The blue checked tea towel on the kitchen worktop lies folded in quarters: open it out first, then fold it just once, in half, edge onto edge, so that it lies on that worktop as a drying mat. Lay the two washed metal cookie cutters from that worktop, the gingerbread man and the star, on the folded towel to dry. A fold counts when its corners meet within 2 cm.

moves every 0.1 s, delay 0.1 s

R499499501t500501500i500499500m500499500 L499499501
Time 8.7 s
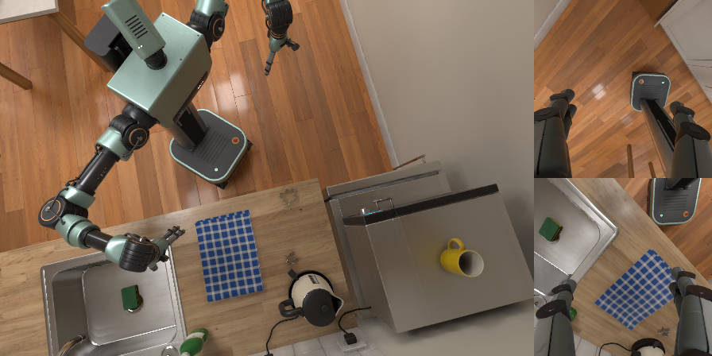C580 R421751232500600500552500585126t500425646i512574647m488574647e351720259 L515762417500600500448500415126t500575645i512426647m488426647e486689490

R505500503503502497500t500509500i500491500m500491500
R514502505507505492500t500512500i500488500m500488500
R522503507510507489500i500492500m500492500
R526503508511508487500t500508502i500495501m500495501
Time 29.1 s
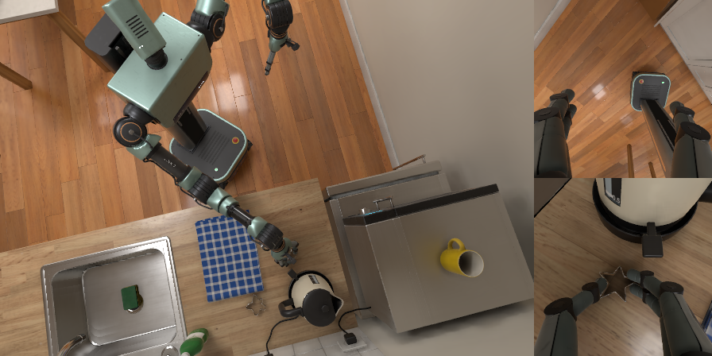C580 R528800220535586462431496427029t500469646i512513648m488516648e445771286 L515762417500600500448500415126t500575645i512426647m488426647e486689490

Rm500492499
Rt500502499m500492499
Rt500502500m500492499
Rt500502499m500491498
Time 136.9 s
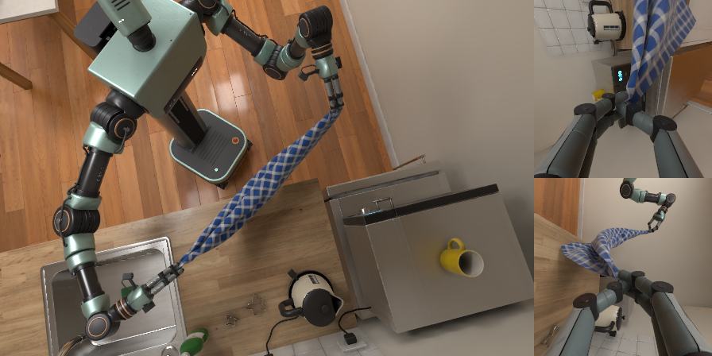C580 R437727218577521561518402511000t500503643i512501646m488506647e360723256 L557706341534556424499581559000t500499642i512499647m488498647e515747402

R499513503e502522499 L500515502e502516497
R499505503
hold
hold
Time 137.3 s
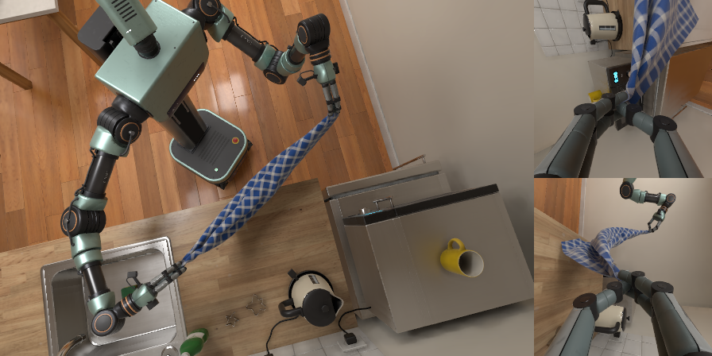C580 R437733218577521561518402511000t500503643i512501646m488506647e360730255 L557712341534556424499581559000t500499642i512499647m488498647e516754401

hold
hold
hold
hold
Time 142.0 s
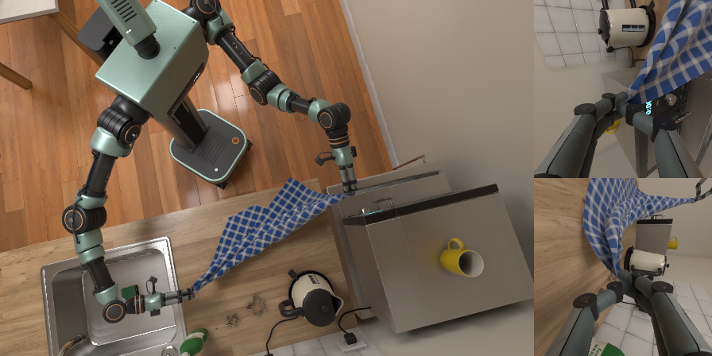C580 R436771191592538513536408514000t500503643i512502646m488506647e356736259 L570724280527546416503587549000t500499642i512499647m488498647e503740374

hold
hold
L499499502
hold
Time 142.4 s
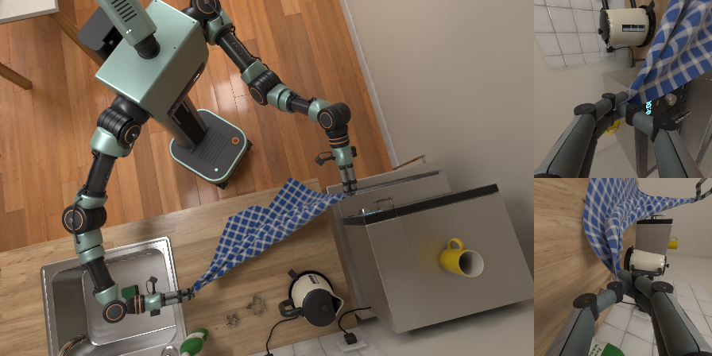C580 R436771191592538513536408514000t500503643i512502646m488506647e356736259 L570724280527546416503587549000t500499642i512499647m488498647e503740374

hold
hold
hold
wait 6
L500510501500501501500
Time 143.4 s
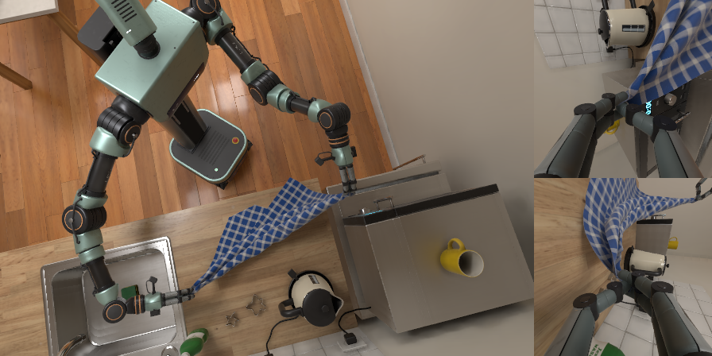C580 R436771191592538513536408514000t500503643i512502646m488506647e356736259 L570725280527546416503587549000t500499642i512499647m488498647e503740374

L500523499501502502500
L501531499501502502500
L500534500501502502500
L500534501501502502500
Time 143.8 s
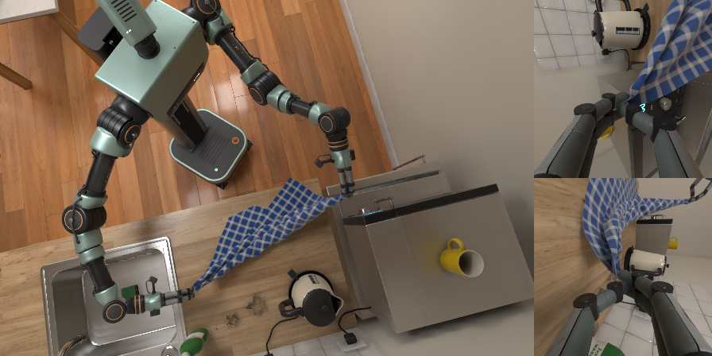C580 R436771191592538513536408514000t500503643i512502646m488506647e356736259 L570733279524548416502587550000t500499642i512499647m488498647e503742375

L499534501501502502500
L499529501501501502500
L499521501501501502500
L499512501
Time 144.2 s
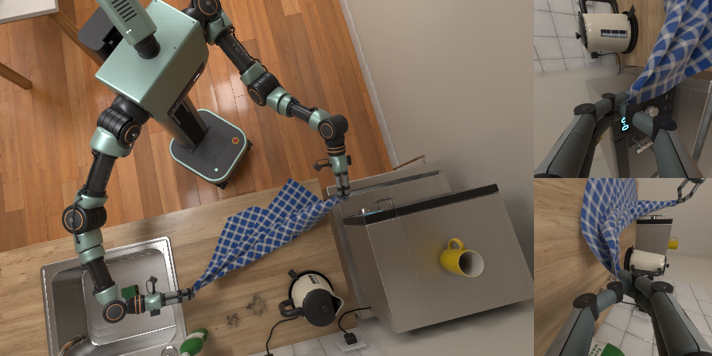C580 R436771191592538513536408514000t500503643i512502646m488506647e356737259 L570747278521550416500586551000t500499642i512499647m488498647e502747376

L499504502
hold
hold
hold
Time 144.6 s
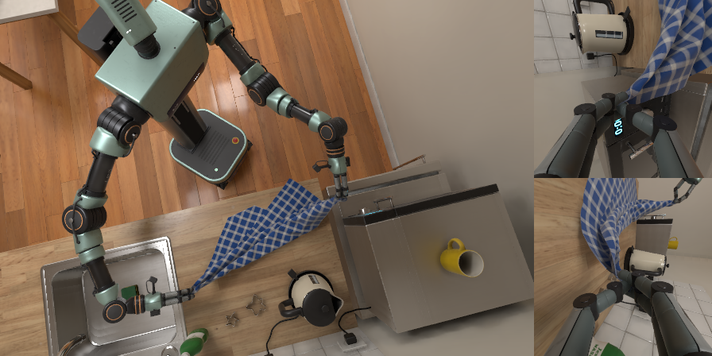C580 R436771191592538513536408514000t500503643i512502646m488506647e356736259 L570751278520551416500585552000t500499642i512499647m488498647e502748377

hold
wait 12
L499510498500501501500
L499521494501502502500
L497531492501503503500
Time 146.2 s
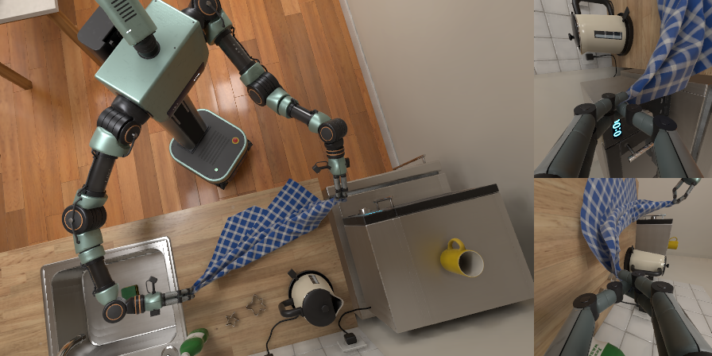C580 R436771191592538513536408514000t500503643i512502646m488506647e356736259 L570753277519551416499585552000t500499642i512499647m488499647e502748377

L495534492501504503500
L492537493501504503500
L491535495501503503500
L488536497501503504500
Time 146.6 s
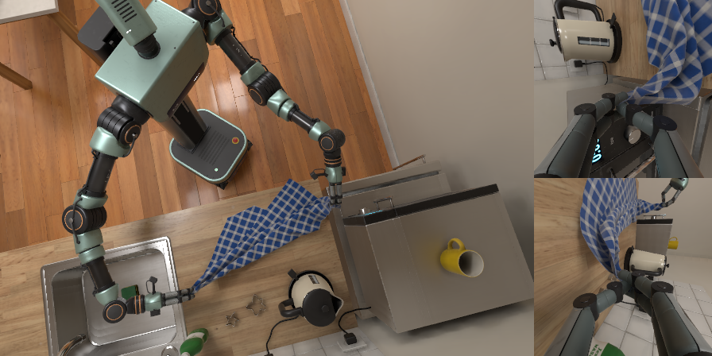C580 R436771191592538513536408514000t500503643i512502646m488506647e356737259 L568768273512553416498584554000t500499642i512499647m488499647e502747376

L487535498502503504500
L486535499502503503500
L485532500502503502500
L486528501501502502500
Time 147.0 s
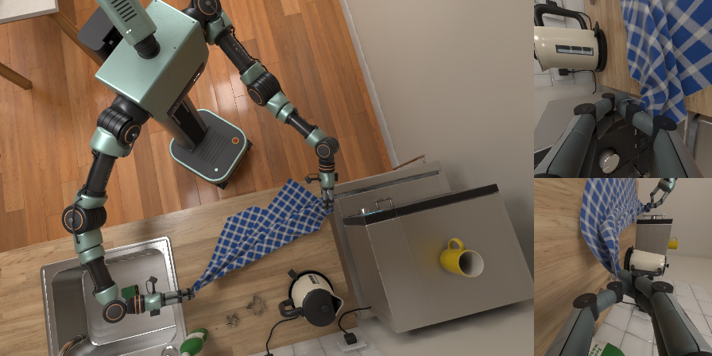C580 R436771191592538513536408514000t500503643i512502646m488506647e356736259 L562784272506556417496583556000t500499642i512499647m488499647e502747376

L489521502501501502500
L493511503
L497502502
hold
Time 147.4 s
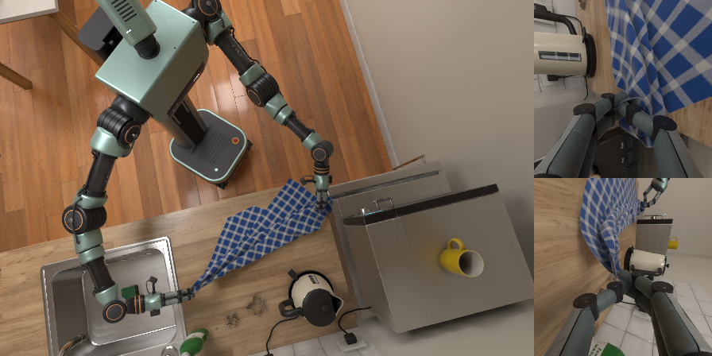C580 R436771191592538513536408514000t500503643i512502646m488506647e356736259 L559792271504557418495582557000t500499642i512498647m488499646e501749376

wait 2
L499498503
Lt500480485i500523485m500521486
Lt500500497i500502495m500501496
Lt500525503i500483499m500483499
Lt500528504i500474500m500470500
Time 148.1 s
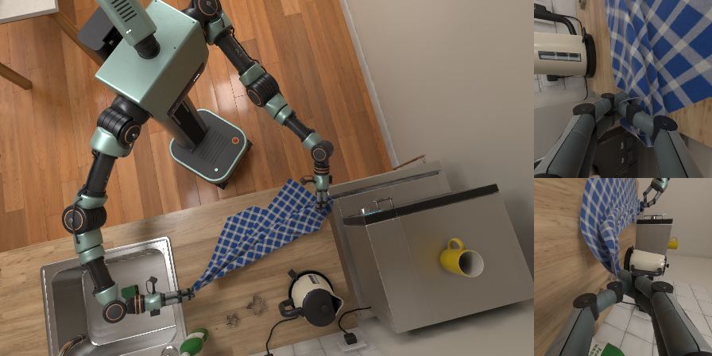C580 R436771191592538513536408514000t500503643i512502646m488506647e356736259 L559792271504557418495582557000t500500641i512497647m488499646e501748376

Lt500537504i500468500m500467500
Lt500520502i500480501m500479501
Lt500508500i500491500m500492500
Li500499500
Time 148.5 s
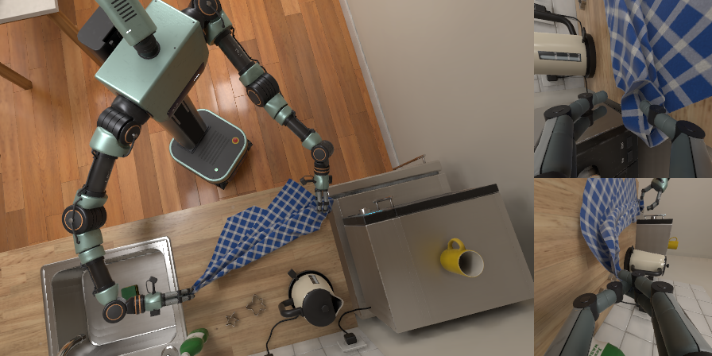C580 R436771191592538513536408514000t500503643i512502646m488506647e356736259 L559792271504557418495582557050t500535645i512468646m488467646e501748376

Lt500498500m500501500
hold
hold
hold
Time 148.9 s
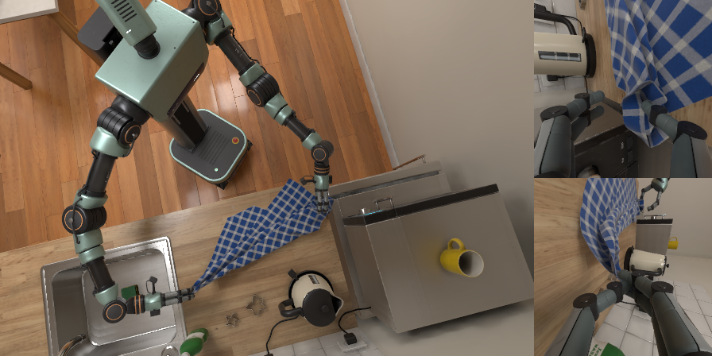C580 R436771191592538513536408514000t500503643i512502646m488506647e356737259 L559792271504557418495582557050t500534645i512467646m488466646e501748376

L501497505499500500500
L505493509498501499500
L510489514498501498500
L513486518498501498500
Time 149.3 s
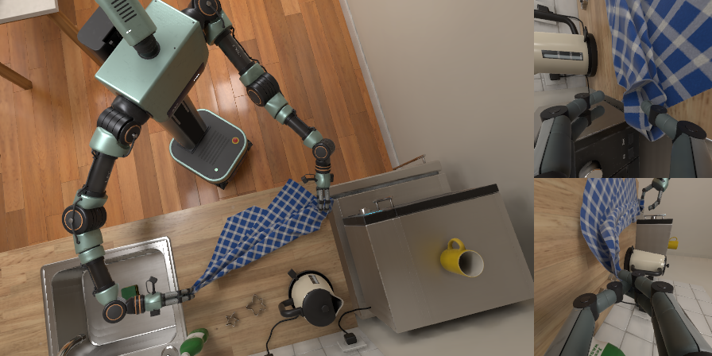C580 R436771191592538513536408514000t500503643i512502646m488506647e356736259 L561789274504556417497583556050t500534645i512467646m488467646e501750378

L514485523498502499500
L512485527497503499500
L507488530498504500500
L500491533498505500500
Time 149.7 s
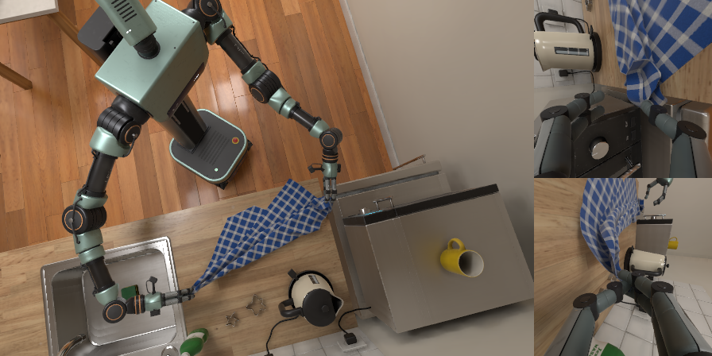C580 R436771191592538513536408514000t500503643i512502646m488506647e356736259 L566785283502553415500585553050t500534645i512467646m488467646e503754382

L494494534498505500500
L490498533499506501500
L488499533499506501500
L488499532499506501500
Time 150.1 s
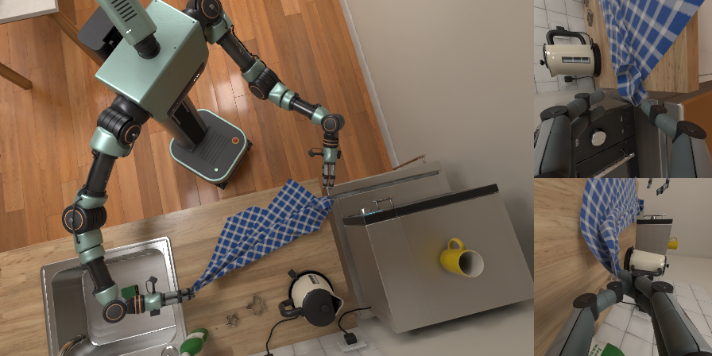C580 R436771191592538513536408514000t500503643i512502646m488506647e356737259 L564783296495552415503585552050t500534645i512467646m488467646e502764390

L486501532499506501500
L485502531499506500500
L484506529499506500500
L482510526500506500500
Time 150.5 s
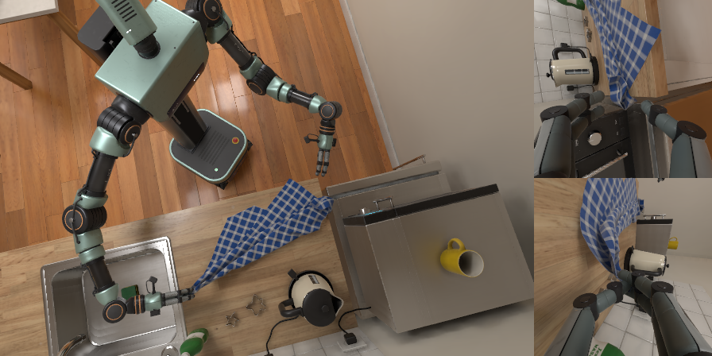C580 R436771191592538513536408514000t500503643i512502646m488506647e357737259 L558784309489551415507586550050t500534645i512467646m488467646e499772399

L480514523500505501500
L479518519500505501500
L479520514500505501500
L478521509500505500500
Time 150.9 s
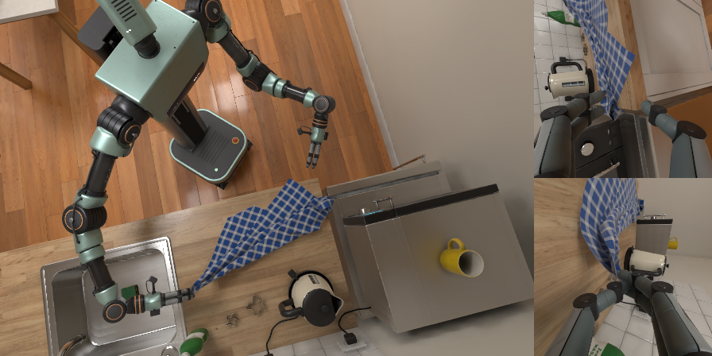C580 R436771191592538513536408514000t500503643i512502646m488506647e357737259 L549791317482551416510586550050t500534645i512467646m488467646e494779406

L478521502500504500500
L479521493499503501500
L481519485499503501500
L484516479499503500500
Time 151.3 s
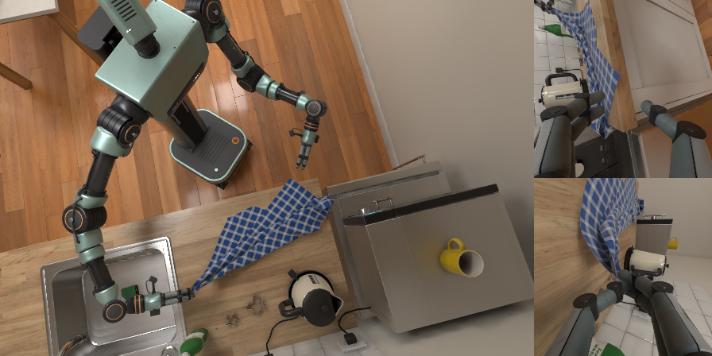C580 R436771192592538513536408514000t500503643i512502646m488506647e357737259 L540800316477550417512586549050t500534645i512467646m488467646e488783407

L488512478
L491509479500501499500
L494506487
L496502494
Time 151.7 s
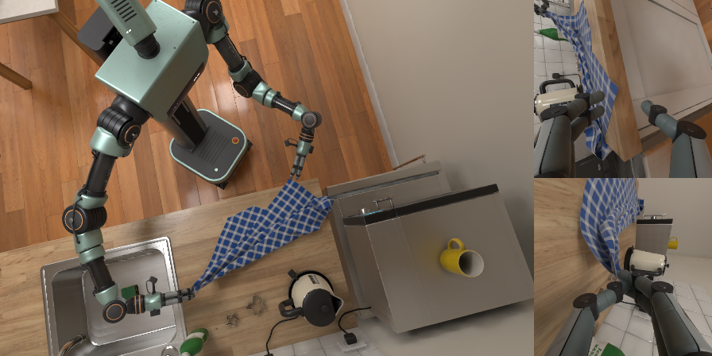C580 R436771191592538513536408514000t500503643i512502646m488506647e357737259 L536805307475550417514587548050t500534645i512467646m488467646e484782401

hold
L500499502
hold
L499500496500501500500
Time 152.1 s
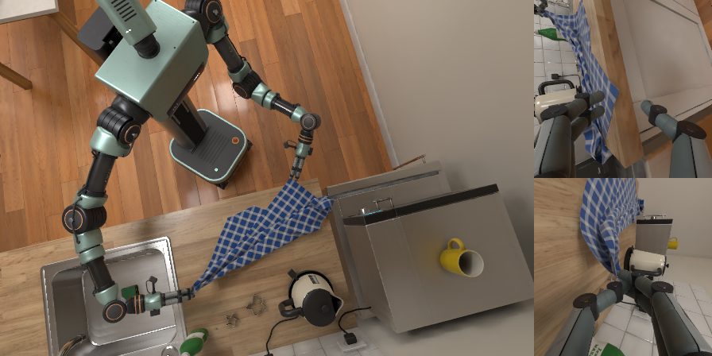C580 R436771191592538513536408514000t500503643i512502646m488506647e357737259 L535805306475550417514586548050t500534645i512467646m488467646e484782399

L498501487500502500500
L498502481500503500500
L498504481500504499500
L499506487501503499500
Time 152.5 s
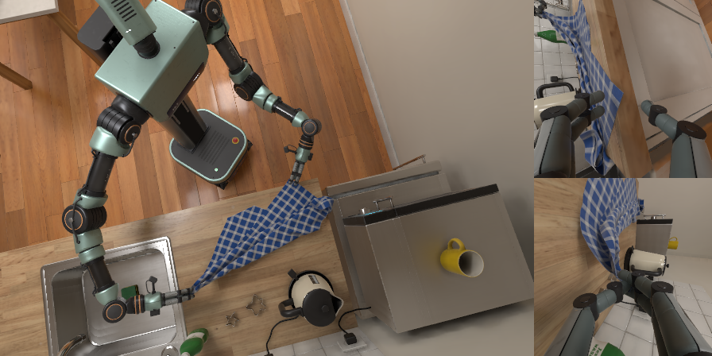C580 R436771191592538513536408514000t500503643i512502646m488506647e357737259 L535807300472550418516586548050t500534645i512467646m488467646e486779396

L499507493
L499506498
L499505500
L500502502
